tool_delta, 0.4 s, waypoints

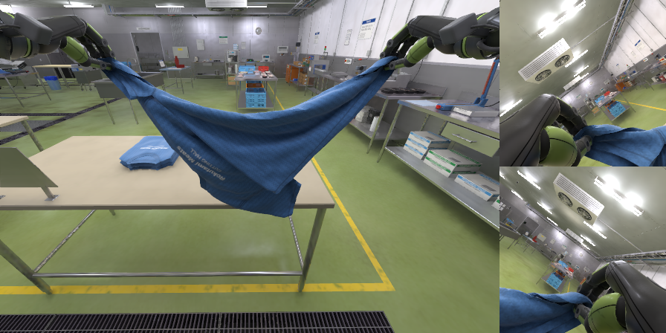R 318 29 492, -13 68 72, -12 -73 67, 0, tips 17 45 121, 23 59 126, 4 58 124, -13 53 122, -28 56 110. L -327 29 491, 13 68 72, -13 73 -67, 0, tips 17 -46 121, 20 -62 126, 5 -59 125, -12 -53 121, -27 -55 109. Base. Head 0 31. Camera 1354, 0 52 85, 100 0 0

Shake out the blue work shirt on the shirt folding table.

R474560500495500500500t502521489i497482493m500493497r500500500l500500500 L482440502505500499500t501479489i499519492m500508496r500500500l500500500
